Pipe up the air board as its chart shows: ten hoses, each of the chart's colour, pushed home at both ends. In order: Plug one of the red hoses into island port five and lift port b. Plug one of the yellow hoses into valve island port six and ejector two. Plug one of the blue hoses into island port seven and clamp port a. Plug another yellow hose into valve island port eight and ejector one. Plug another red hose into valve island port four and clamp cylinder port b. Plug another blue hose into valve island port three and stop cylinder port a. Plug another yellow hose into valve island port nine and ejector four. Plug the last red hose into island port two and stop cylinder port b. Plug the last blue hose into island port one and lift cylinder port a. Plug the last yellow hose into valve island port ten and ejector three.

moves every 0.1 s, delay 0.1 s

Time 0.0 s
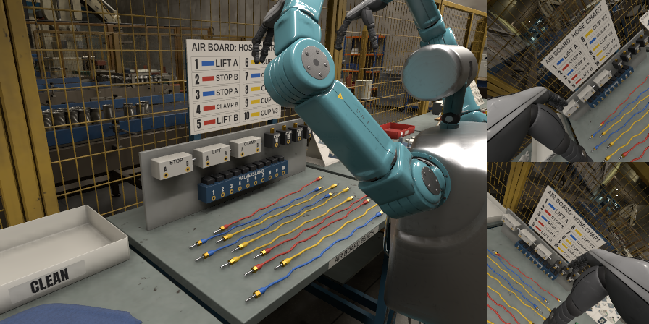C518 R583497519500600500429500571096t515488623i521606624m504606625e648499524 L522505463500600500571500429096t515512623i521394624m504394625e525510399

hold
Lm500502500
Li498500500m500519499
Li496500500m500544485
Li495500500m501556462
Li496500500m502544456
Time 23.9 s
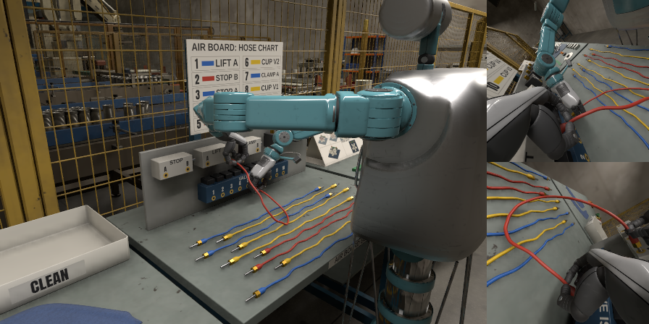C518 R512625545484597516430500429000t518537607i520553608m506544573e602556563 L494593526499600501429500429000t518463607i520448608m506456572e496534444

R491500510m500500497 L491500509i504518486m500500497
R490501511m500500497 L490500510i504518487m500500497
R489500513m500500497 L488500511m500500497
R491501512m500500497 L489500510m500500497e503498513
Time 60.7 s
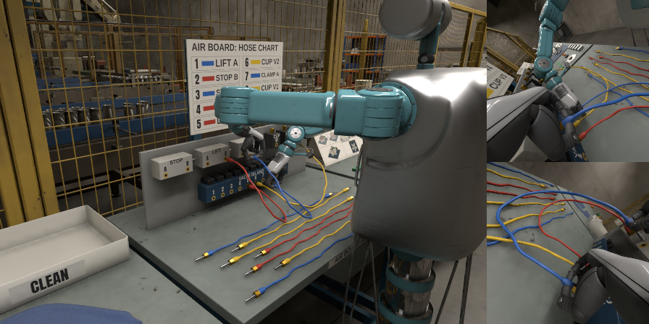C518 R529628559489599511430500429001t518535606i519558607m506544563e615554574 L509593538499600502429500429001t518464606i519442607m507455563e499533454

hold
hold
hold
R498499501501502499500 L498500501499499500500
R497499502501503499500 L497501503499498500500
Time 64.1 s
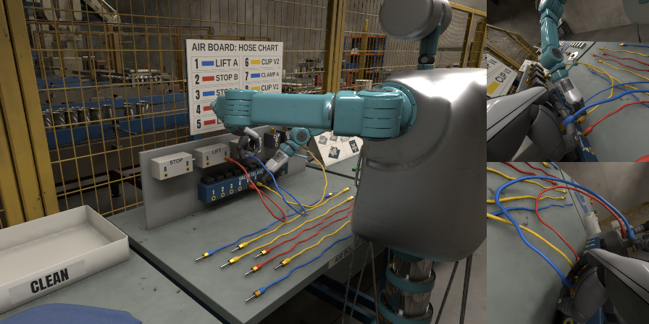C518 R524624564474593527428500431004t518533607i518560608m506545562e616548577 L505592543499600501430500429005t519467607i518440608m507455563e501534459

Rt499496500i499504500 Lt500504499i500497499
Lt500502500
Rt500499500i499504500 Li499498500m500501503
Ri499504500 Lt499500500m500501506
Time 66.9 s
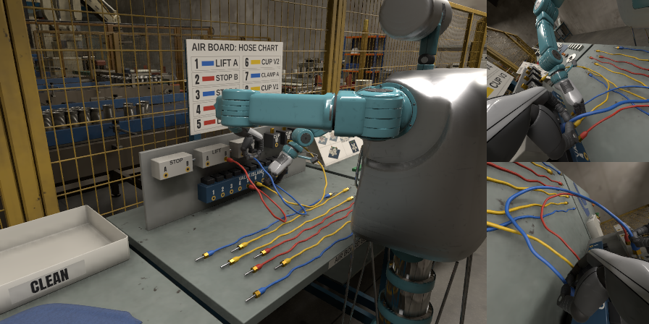C518 R526625560474593527429501429000t518537606i519552607m507543572e616546577 L508592540499600501429500429000t518462606i519448608m507457571e500534456

R491501510m500500497 L491500510m500500497e505498511
R489500512m500500497 L489499511m500500497
R489501513m500500497 L488501511m500500497
Rm500500497 L490500509m500500497
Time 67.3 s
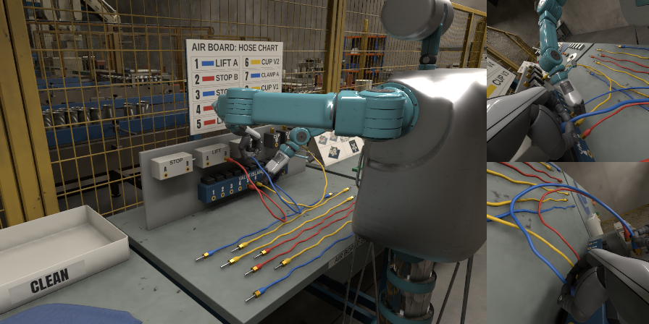C518 R524625563474593527430501429000t518537605i520551607m507543568e615549576 L506592543499600501429500430000t518462606i519448608m507457567e502534460

R495500507m500500497 L493500506m500500497
Rm500500497 Lm500500497
Lm500499498
Rm500501498
Lm500499499
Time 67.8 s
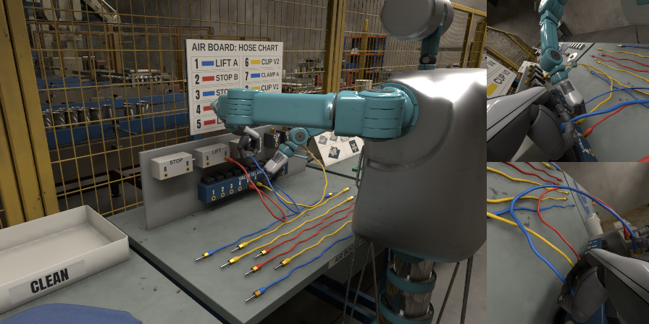C518 R524625563474593527430501429000t518538605i520551606m507543564e615549575 L505592543499600501429500430000t518462606i519448608m507456564e502534461

R497500505t502516490i503486490m500501500 L496500503t502483489i504516488m500499500
R500500501t501508496i501496496m500500504 L500500500t501492494i502506494m499500504
R501500499t500497500i499508500m500498508 L501500499t499503500i499494499m499501509
Rt499493502i498512502m500499510 Lt499507501i498489500m499500508
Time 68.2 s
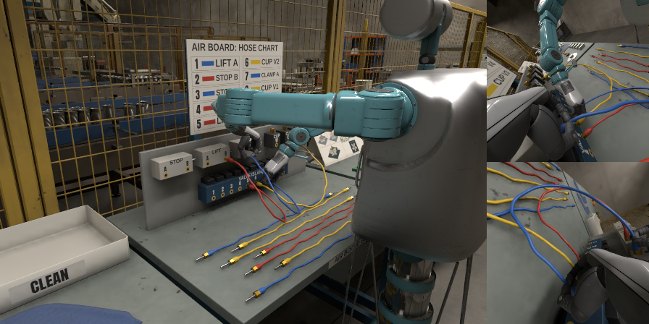C518 R524625562474593527429501429000t518538605i520552606m507544566e615548576 L506592542499600501429500429000t519463606i520447608m506456565e501534459

R501494498t499492502i498512502m500500506 L502494498t499508502i497489500m500500506
R505485494t498492502m499501503 L506485495t499507501
R508473491t498494501 L508480491t500502500i500498500m500500502
R510462489t500499500i500501500m500500501e507466508 L509480490
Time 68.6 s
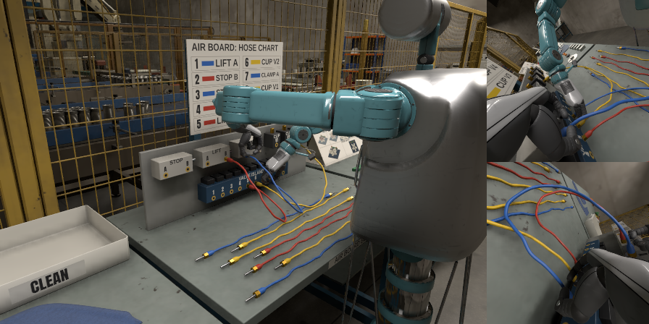C518 R525620561474593527429501429009t518530607i518564608m506543574e616545577 L507588541499600501429500429010t518471607i518436607m506456573e500532457

R509453490t500501500i500499500e511463508 L509484491t500499499m500500501
R508449491t500502500e511463506 L508488492
R508447492e514465505 L507489492t500499500
R509445492e513467503 L507489491
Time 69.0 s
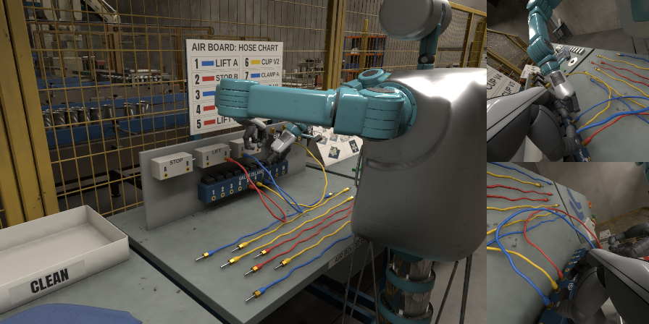C518 R529598557474593528429501429008t517530607i518564608m507543574e621526581 L511581537499600501429500429009t518470606i518436608m506456574e498526451

R515448494498503500500t500500499i500499499e519468504 L505490485500497500500t500499500i500501500
R525455499497508500500t501503498i501496498m500500499 L501492476500492500500t500496498i500504498m500500499
R534467506496513499500t500500499i500499500m500501500 L496494467500487500500t500499499i500501499m500500501
R540483511495516499500t501504499i501496499m500500499 L492498461500483499500t500495498i500505498m500500499e493489453
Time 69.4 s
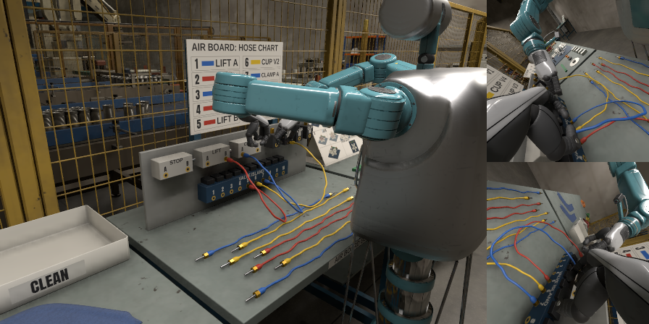C518 R537580556476593527424499435006t518532606i518562607m507543574e629516582 L512578529498600501435500424006t518468606i518438607m506456573e496524444

R543495515495518500500t500500501i500499501m500500501 L489500459500481499500t500501501i500500501m500500501
R543500517495518500500t500502500i500497499m499500500 L487501460499481499500t500497499i500504499m500500499
R543501517495518499500t501506498i501494498m500500497e545502504 L487500460499481500500t500501501i500500501m500500501
R543501516495519499500t500500501i500499500m500501500e544504501 L487501459500481500500t500498500i500502500
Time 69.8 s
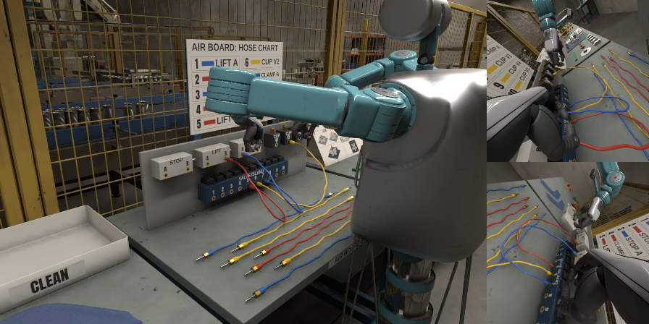C518 R556577562482595526410495457003t518533606i518560607m506543574e648513586 L508578512499600500458500409003t518466605i518440607m506456573e495520423

R543501516495519500500t500503499i500497499m500500499 L488501459500481500500t501495498i501505498m500500498
R543502517495519500500t499499502i499502502m500500502 L488502459499481499500t500500501i500501500m500500501
R543501517495518499500t499500500i500499501 L488501460499481499500t500497499i500503499m500500499
R543501517495518499500t500503499i500496499m500500499 L487501460500481500500t499501502i499499502m500500502
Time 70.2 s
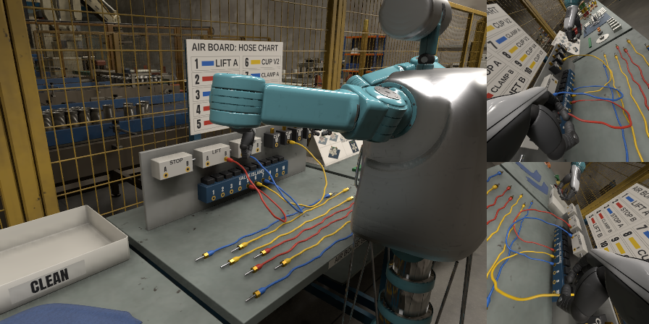C518 R574578570489597522402492484000t518536606i518558607m506543573e668517586 L503578495499600500485500401000t518463605i519443606m506457573e499522402

R543501517495519499500t501500500i500499500m500500501 L487501459500481500500t499500500i500501500m500500501
R544501517495519499500t501504499i501497499m500500499 L487501459499481500500t500496498i501505498m500500498
R542503516495518500500t500500501i500501501m500500502 L488503461499481500500t500501500i500500501m500500501
R539507515495518500500t500501500i500499500m500500501 L489507464499481500500t501497499i501503499m500500499
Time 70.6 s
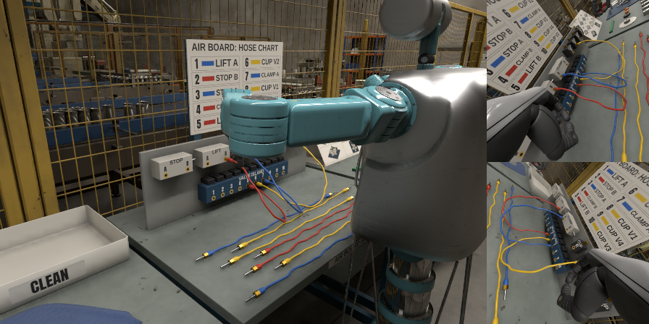C518 R595578578495599516401492515000t518538605i519555607m506543573e693527578 L497579475499600501517501401000t518462604i519446606m506457573e511531380

R534514513495518499500t500503499i500496499m500500498 L490514468499481500500t500501502i500498502m500500502
R529522511495519499500t499500500i500499500m500501500 L491522473499481500500t500499500i500501500m500499500
R522532509495519499500t500503499i501497499m500500499 L494533480500481499500t500496498i500504498m500500498e516512487
R514543506495518500500t499499501i499503501m500500502 L496543487500482500500t500500501i500499501m500500501e508507494
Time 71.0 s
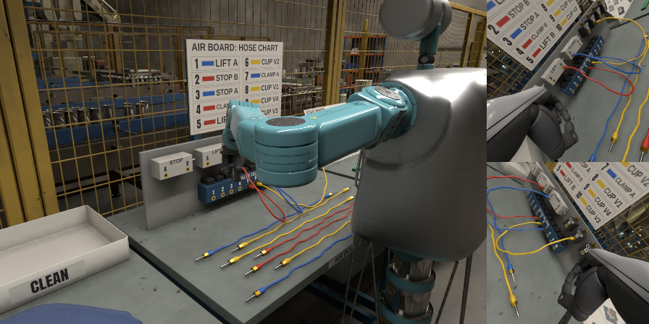C518 R607585582498599510408495538000t518539605i519554607m507544573e702533572 L494586464499600500541500409000t518462605i519445607m506456574e518536372

R507550503495517500500t500499501 L498550493500482500500i500498501m500500501e498499502
R503554501496516500500 L500554497499483500500e487494512
R500554499496515500500t500497501i500503501e475505518 L502553500500485500500t500504501i499496501e480494520
R498552497497513500500e473511518 L503551503500487500500
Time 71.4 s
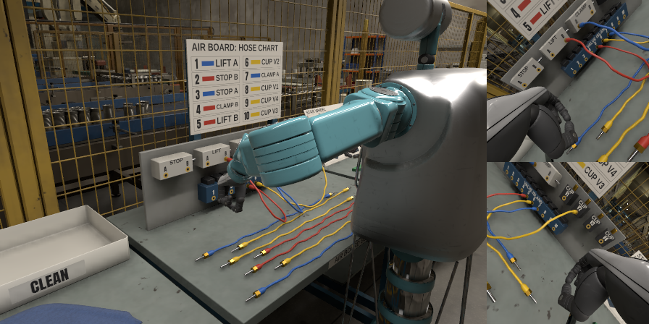C518 R610607583501600504420498560000t518538606i519556608m507543574e699534574 L493607461500600499563499422000t518462606i519444608m506456574e518537372

R497545496498509500500t500494500i499506500 L504545504501491500500t500506500i499495500
R496535496t500492501i499507500 L504535504t500508501i499493499
R497523496 L504523503
R498510498t500496500 L502510502500499501500t500504500
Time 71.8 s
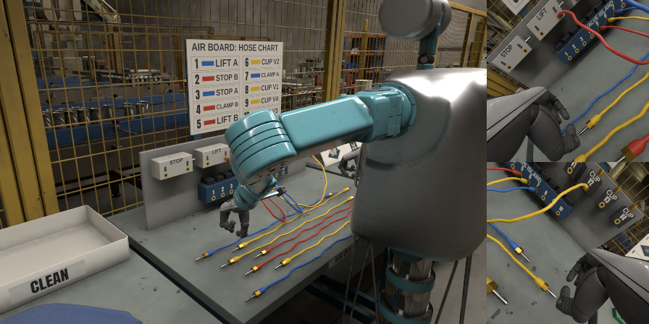C518 R608625581501600501427500568008t518531607i518563608m507543574e687540581 L495625463500600500570500429009t518470607i518436607m506456574e508538384

Li500499500
L500499500500500500500t500500499
hold
hold
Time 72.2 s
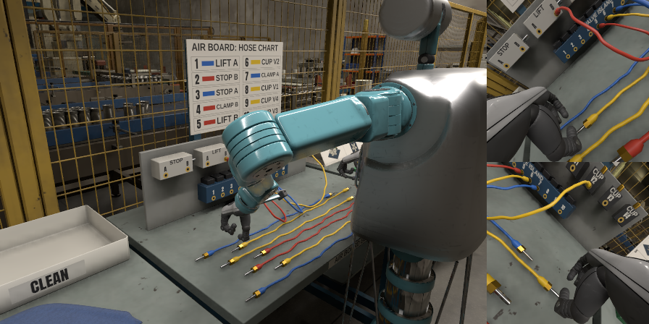C518 R608626581501600501427500568009t518529606i518564608m507543574e687540581 L496626463500600500571500429010t518471607i518435607m506456574e508538384

L504501502498500498500t499503500i499497500
L509502504495499496500
L512502506494499494500t499508501i499492500
L513502506494500494500t500503500i500498500
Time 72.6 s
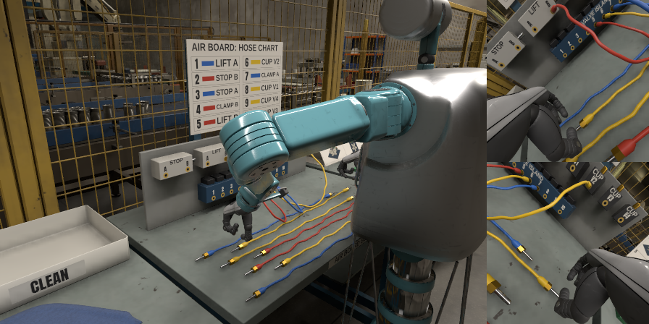C518 R608626581501600501427500568009t518529606i518564608m507543574e687540581 L498626464504600496571494430014t517473606i517433607m506456574e506538386

L513503506494500494500t499507500i499494500
L513503506495499495500t500502499i500498500
L510506505496499496500t498507500i499492500
L508509504497500496500t498511508i498489508
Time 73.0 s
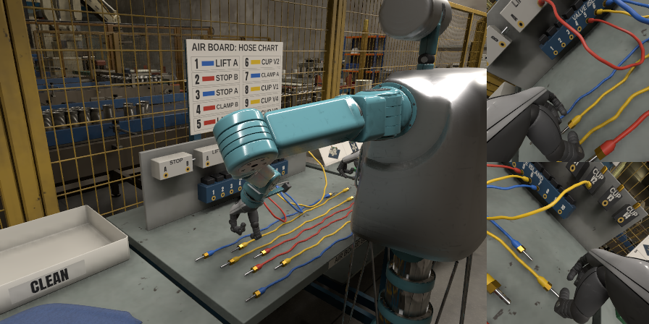C518 R608626581501600501427500568009t518529606i518564608m507543574e687540581 L504628466512599488571483431023t517479606i517427607m506456574e503538393

L506512503498500498500t499513513i499490511
L504512502
L501508502t499505506i500496506
L498503503t498501502
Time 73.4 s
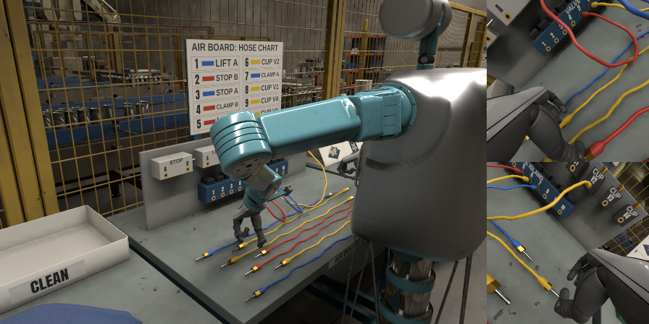C518 R608626581501600501427500568009t518529606i518564608m507543574e687540581 L506632468514598486570480432041t515492619i515416618m506456574e501540397

L493501506t499500500
L489501510t501500500
L486501513i500496500
L486501514
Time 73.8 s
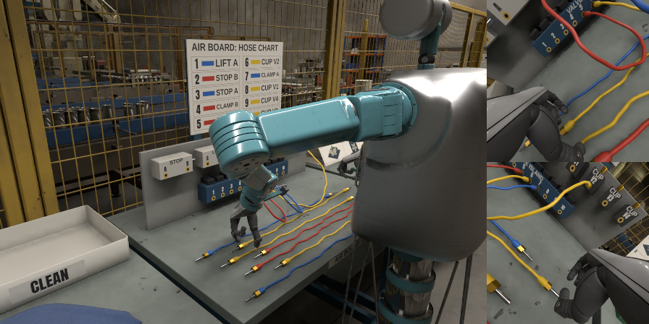C518 R608626581501600501427500568009t518529606i518564608m507543574e687540581 L503633471514598486570480432041t515493619i515416620m506456574e500541400

L486501513i500495500
L487500512i500495500
L492492504i500495500
L498485495t500498497i500501496
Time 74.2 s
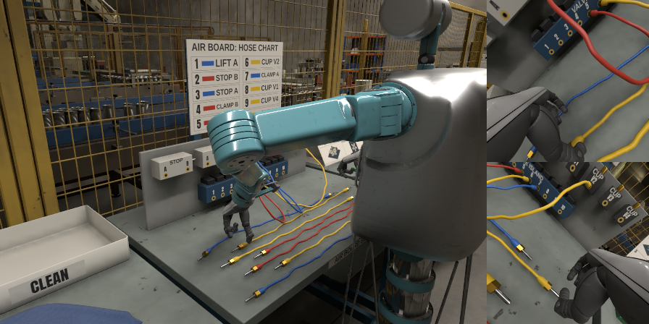C518 R608626581501600501427500568009t518529606i518564608m507543574e687540581 L497632476514598486570480432044t515493619i515412620m506456574e498540404

L499486487503500503500t500495492i500506493
L498492483506500505500t500493489i500509489
L498496481507500506500t501489490i501511491
L498497481506500507500t501489494i501512495
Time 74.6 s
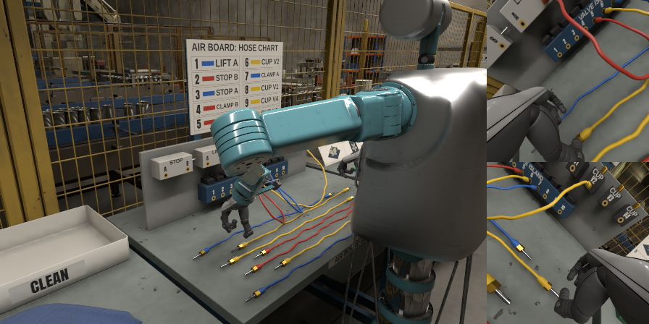C518 R608626581501600501427500568009t518529606i518564608m507543574e687540581 L497627470510599491571487431034t515487611i515420611m506456574e501539396

L498497482506500507500t501490497i501511498
L498497484506500506500t501489499i501507500
L498498490i501505500
Lt500499500i500502499
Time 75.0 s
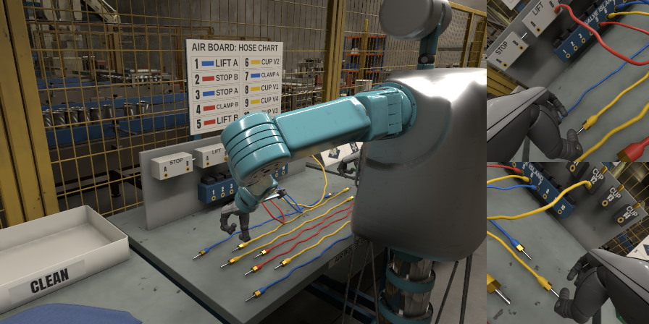C518 R608626581501600501427500568009t518529606i518564608m507543574e687540581 L495626463500600500572500431013t517473607i517432608m506456574e508539384

Lt500500498i501508497m500500498
Lt500503500i500503500m499500500
Lt501498500
Lt501496499i501503499m500501500
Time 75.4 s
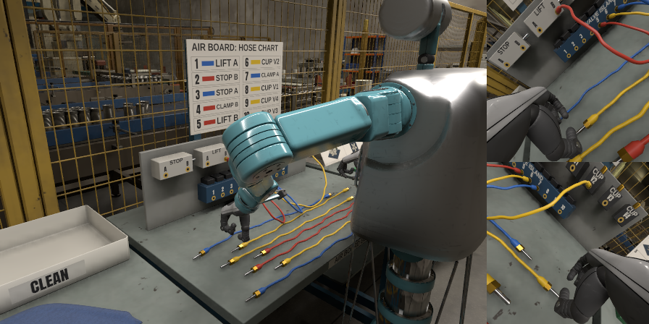C518 R608626581501600501427500568009t518529606i518564608m507543574e687540581 L495626463500600500572500431012t517473606i518436607m506456574e508539384

R497504497499501500500 L503505503t501499500i500499500m500500501
R493512492499502501500 L508512509t500499500
R490518489 L511517513500500500500
R489519488499502500500 L512519515
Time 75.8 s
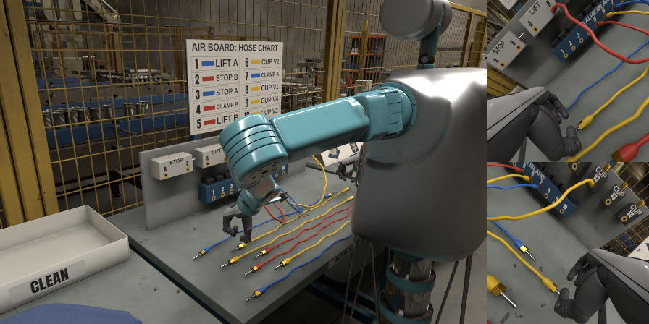C518 R606629579500600500428500569009t518529606i518564608m507543574e684542582 L497629466500600500572500430010t518471606i518436607m506457574e506540387

R491515490 L510518513e489509524
R495509495 L506516509501501500500
R498503498 L501511506501502500500
L497506505500503500500
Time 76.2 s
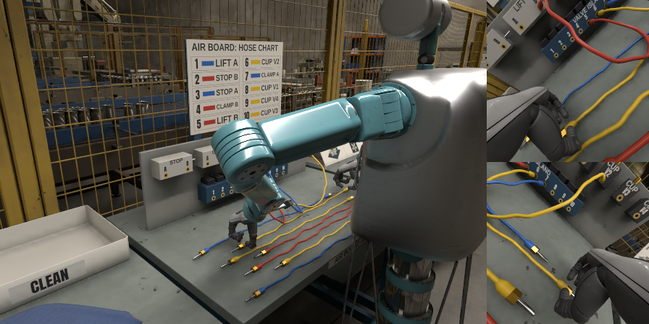C518 R603634575500600499429501570009t518529606i518564608m507543574e677546584 L501637471500600500571500430010t518471606i518435607m506456575e502544396

L495501506500504500500
L495501505500505500500
R500501500 L496501503500504500500
R500502500 L497502501500503500500e501502499
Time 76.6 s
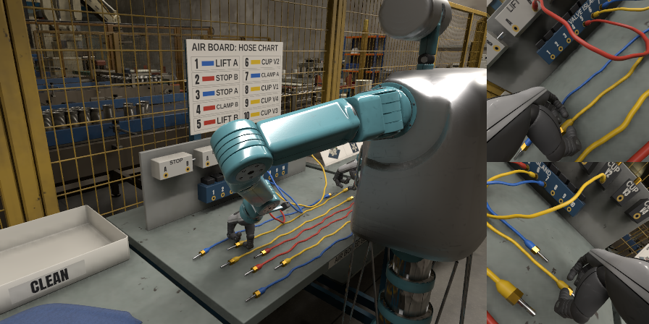C518 R603634575500600499429501570009t518529606i518564608m507543574e677546584 L499638473500600500567500426010t517471606i518435607m506456575e501544398

R499504500 L498501501500502500500e502503497
R499506500 L499501499
R499507499 L500501498
R499508499
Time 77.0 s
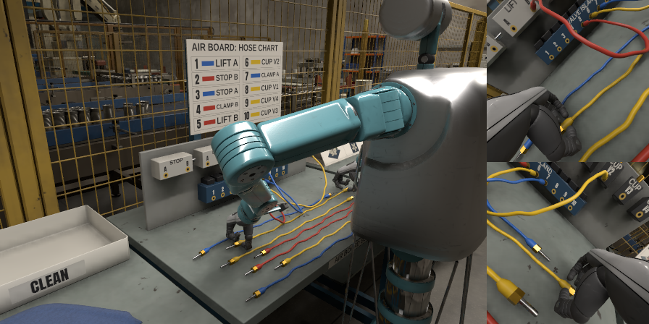C518 R603636575500600499429501570009t518529606i518564608m507543574e676547584 L498638473500600500565500424010t517471606i518436607m506456575e501545397

R500506499 L501502498
R500503500
Ri500501500 L500501499i499500501
hold
Rt500505500i500496500 Lt500495501i500504501
